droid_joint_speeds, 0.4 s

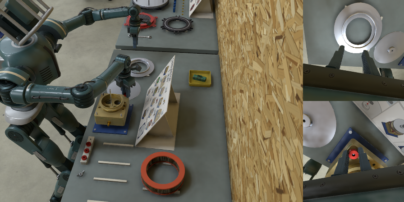R joints 90 2 -93 75 -90 87 -161, 472 56 938, 1 0 -100, 80 -60 1, 23. L joints 60 70 -47 80 88 -101 8, 456 472 972, 0 -18 -98, 2 -98 18, 43. Torso joints 390. Base. Camera 769 -1126 2019, -10 72 -68, 99 12 -1

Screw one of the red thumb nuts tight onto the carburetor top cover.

[-0.01, 0.00, -0.01, 0.02, -0.01, -0.01, 0.01, 1.00, 0.00, 0.00, 0.00, 0.01, 0.00, 0.00, 0.00, 0.61, 0.000, 0.000, 0.000, 0.000]
